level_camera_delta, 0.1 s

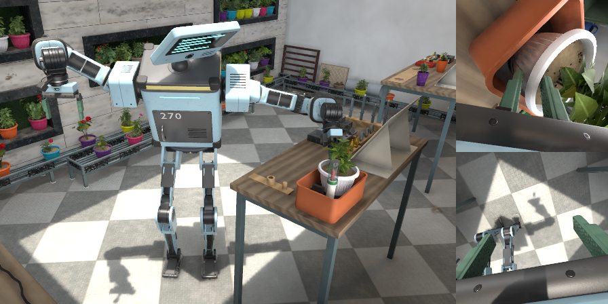R -591 501 1299, 0 100 0, -100 0 2, 110. L 422 682 1303, 0 78 -62, 2 -62 -78, 26. Base. Camera 807, 1 44 90, 100 -1 0

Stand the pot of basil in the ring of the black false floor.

R500500500 L500484512500500500500 B500500500
